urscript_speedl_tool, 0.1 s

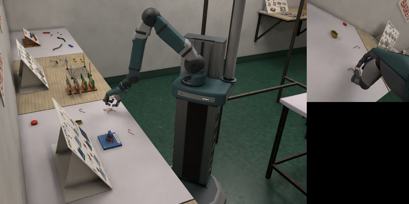R -238 875 1567, -11 99 -10, -96 -8 27, 3, tips 18 34 106, 18 60 108, 6 44 74. Base. Camera 916, 1 47 88, 100 -2 0

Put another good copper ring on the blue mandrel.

speedl(in_tool([-0.046, 0.013, 0.074, 0.13, 0.01, 0.10]), a=5)
rq_move(249)
set_thumb([0.000, 0.000, 0.000])
set_index([0.000, 0.000, 0.000])
set_middle([0.000, 0.000, 0.000])
set_base([0.000, 0.000, 0.00])
